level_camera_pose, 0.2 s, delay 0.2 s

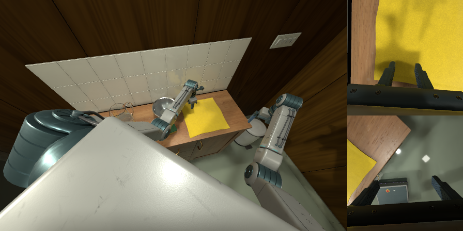R 521 613 341, 0 100 0, 85 0 -52, 110. L 138 726 588, 11 99 4, 33 0 -94, 40. Camera 1594, 0 83 56, 100 0 0
R630653335500600500585500448110 L534682397511599504533500406040

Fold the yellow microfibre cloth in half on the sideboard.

L521684410508600502523500403040
